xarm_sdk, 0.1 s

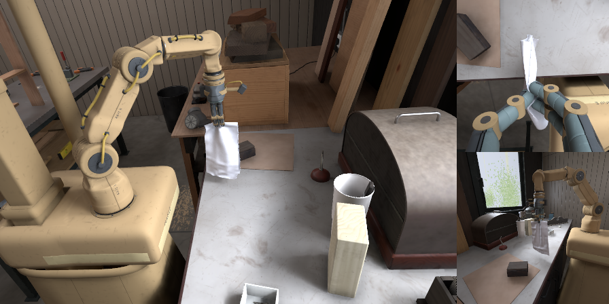R 335 232 248, 0 0 -100, 0 -100 0, 0, tips 0 -6 123, 10 3 124, -10 4 124. Camera 436 -550 644, -9 84 -54, 99 5 -9
arm.set_servo_cartesian([335.3, 231.6, 248.4, 179.8, -0.2, -0.2])
arm.set_gripper_position(0)
arm.move_thumb(0.0, -6.1, 122.8)
arm.move_index(9.7, 2.9, 123.7)
arm.move_middle(-9.7, 3.7, 123.7)

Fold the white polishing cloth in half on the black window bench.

arm.set_servo_cartesian([335.2, 231.4, 248.5, 179.8, -0.2, -0.2])
arm.move_thumb(0.0, 0.4, 120.1)
arm.move_index(9.7, -2.6, 121.2)
arm.move_middle(-9.7, -2.2, 121.2)
